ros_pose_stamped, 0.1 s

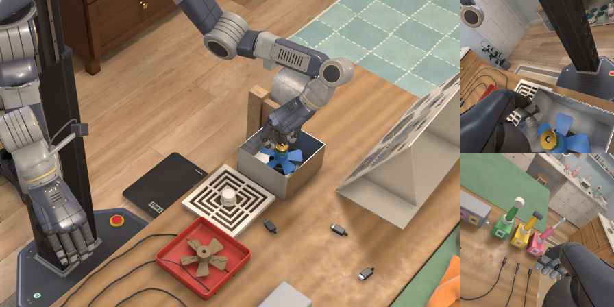R 386 -355 304, 0 0 -100, 96 -29 0, 62, tips 14 8 125, 21 85 125, 4 86 125, -12 86 122, -28 88 109. L 468 261 107, 0 1 -100, 61 79 1, 39, tips 13 -20 124, 23 -76 126, 6 -73 125, -10 -41 58, -22 -41 52. Base. Camera 1097 -907 1465, -38 57 -73, 82 58 2
right_pose: {position: {x: 0.3858, y: -0.3549, z: 0.3035}, orientation: {x: 0.804, y: 0.595, z: 0.002, w: 0.000}}
right_gripper: {position: 0.0622}
right_thumb: {thumb_x: 0.0145, thumb_y: 0.0084, thumb_z: 0.1246}
right_index: {index_x: 0.0210, index_y: 0.0855, index_z: 0.1254}
right_middle: {middle_x: 0.0040, middle_y: 0.0858, middle_z: 0.1253}
right_ring: {ring_x: -0.0124, ring_y: 0.0862, ring_z: 0.1217}
right_little: {little_x: -0.0279, little_y: 0.0877, little_z: 0.1095}
left_pose: {position: {x: 0.4675, y: 0.2610, z: 0.1075}, orientation: {x: 0.325, y: 0.946, z: 0.003, w: 0.000}}
left_gripper: {position: 0.0394}
left_thumb: {thumb_x: 0.0129, thumb_y: -0.0198, thumb_z: 0.1240}
left_index: {index_x: 0.0227, index_y: -0.0758, index_z: 0.1259}
left_middle: {middle_x: 0.0060, middle_y: -0.0725, middle_z: 0.1245}
left_ring: {ring_x: -0.0103, ring_y: -0.0414, ring_z: 0.0580}
left_little: {little_x: -0.0221, little_y: -0.0407, little_z: 0.0520}
base: {forward: 0.0000, left: 0.0000, turn_left: 0.000}

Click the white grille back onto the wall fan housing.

right_pose: {position: {x: 0.3856, y: -0.3556, z: 0.3035}, orientation: {x: 0.804, y: 0.595, z: 0.002, w: 0.000}}
right_gripper: {position: 0.0623}
right_thumb: {thumb_x: 0.0146, thumb_y: 0.0083, thumb_z: 0.1246}
right_index: {index_x: 0.0210, index_y: 0.0857, index_z: 0.1253}
right_middle: {middle_x: 0.0041, middle_y: 0.0859, middle_z: 0.1254}
right_ring: {ring_x: -0.0125, ring_y: 0.0860, ring_z: 0.1217}
left_pose: {position: {x: 0.4605, y: 0.2294, z: 0.1188}, orientation: {x: 0.129, y: 0.992, z: 0.001, w: 0.000}}
left_gripper: {position: 0.0612}
left_thumb: {thumb_x: 0.0147, thumb_y: -0.0081, thumb_z: 0.1239}
left_index: {index_x: 0.0235, index_y: -0.0846, index_z: 0.1248}
left_middle: {middle_x: 0.0060, middle_y: -0.0846, middle_z: 0.1245}
left_ring: {ring_x: -0.0103, ring_y: -0.0404, ring_z: 0.0640}
left_little: {little_x: -0.0210, little_y: -0.0392, little_z: 0.0564}
base: {forward: 0.0000, left: -0.0001, turn_left: 0.000}
